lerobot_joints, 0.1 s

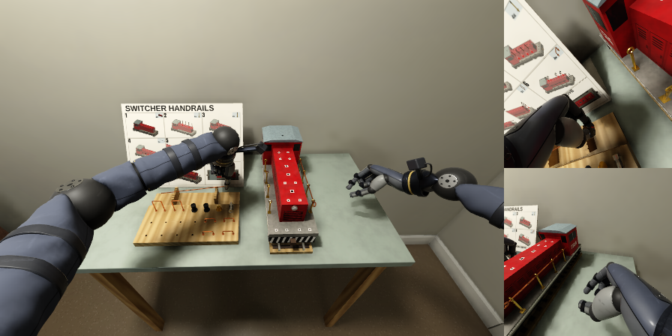R joints 57 75 -69 97 -69 30 -166, 565 -311 914, 4 64 -77, 100 0 6, 4, tips 15 32 125, 16 60 125, 6 43 74, -10 40 66, -21 39 59. L joints 76 15 -80 70 50 -85 61, 643 74 865, -23 8 -97, -96 -16 22, 0, tips 15 -42 124, 17 -51 125, 6 -45 63, -10 -42 56, -22 -42 51. Torso joints 656. Base. Camera 134 -1 1376, 76 -2 -65, -2 -100 0
{"right_j1.pos": 56.9, "right_j2.pos": 74.8, "right_j3.pos": -69.0, "right_j4.pos": 96.6, "right_j5.pos": -69.5, "right_j6.pos": 30.1, "right_j7.pos": -165.7, "right_grip.pos": 5, "right_thumb_x.pos": 15.4, "right_thumb_y.pos": 32.5, "right_thumb_z.pos": 124.9, "right_index_x.pos": 15.8, "right_index_y.pos": 60.4, "right_index_z.pos": 125.4, "right_middle_x.pos": 6.5, "right_middle_y.pos": 43.3, "right_middle_z.pos": 74.2, "right_ring_x.pos": -9.6, "right_ring_y.pos": 39.8, "right_ring_z.pos": 66.4, "right_little_x.pos": -21.0, "right_little_y.pos": 39.4, "right_little_z.pos": 59.4, "left_j1.pos": 75.6, "left_j2.pos": 15.1, "left_j3.pos": -79.9, "left_j4.pos": 69.6, "left_j5.pos": 50.5, "left_j6.pos": -84.7, "left_j7.pos": 60.6, "left_grip.pos": 0, "left_thumb_x.pos": 15.2, "left_thumb_y.pos": -41.5, "left_thumb_z.pos": 124.2, "left_index_x.pos": 17.1, "left_index_y.pos": -51.4, "left_index_z.pos": 125.3, "left_middle_x.pos": 6.4, "left_middle_y.pos": -44.8, "left_middle_z.pos": 63.2, "left_ring_x.pos": -10.4, "left_ring_y.pos": -42.4, "left_ring_z.pos": 55.7, "left_little_x.pos": -22.2, "left_little_y.pos": -41.8, "left_little_z.pos": 50.7, "t1.pos": 656.2, "forward.pos": 0.0, "left.pos": 0.0, "turn_left.pos": 0.0}

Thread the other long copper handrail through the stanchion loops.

{"right_j1.pos": 56.9, "right_j2.pos": 74.8, "right_j3.pos": -69.1, "right_j4.pos": 96.6, "right_j5.pos": -69.6, "right_j6.pos": 30.1, "right_j7.pos": -165.6, "right_grip.pos": 5, "right_thumb_x.pos": 15.5, "right_thumb_y.pos": 32.2, "right_thumb_z.pos": 124.1, "right_index_x.pos": 15.3, "right_index_y.pos": 60.0, "right_index_z.pos": 125.3, "right_middle_x.pos": 6.4, "right_middle_y.pos": 43.5, "right_middle_z.pos": 73.7, "right_ring_x.pos": -9.6, "right_ring_y.pos": 39.7, "right_ring_z.pos": 66.5, "right_little_x.pos": -20.8, "right_little_y.pos": 39.4, "right_little_z.pos": 59.5, "left_j1.pos": 75.6, "left_j2.pos": 15.1, "left_j3.pos": -79.8, "left_j4.pos": 69.5, "left_j5.pos": 50.5, "left_j6.pos": -84.7, "left_j7.pos": 60.6, "left_grip.pos": 0, "left_thumb_x.pos": 16.1, "left_thumb_y.pos": -49.7, "left_thumb_z.pos": 121.0, "left_index_x.pos": 18.5, "left_index_y.pos": -42.7, "left_index_z.pos": 121.5, "left_middle_x.pos": 6.4, "left_middle_y.pos": -44.8, "left_middle_z.pos": 63.2, "left_ring_x.pos": -10.6, "left_ring_y.pos": -42.7, "left_ring_z.pos": 55.6, "left_little_x.pos": -21.9, "left_little_y.pos": -41.8, "left_little_z.pos": 50.5, "t1.pos": 656.2, "forward.pos": 0.0, "left.pos": 0.0, "turn_left.pos": 0.0}
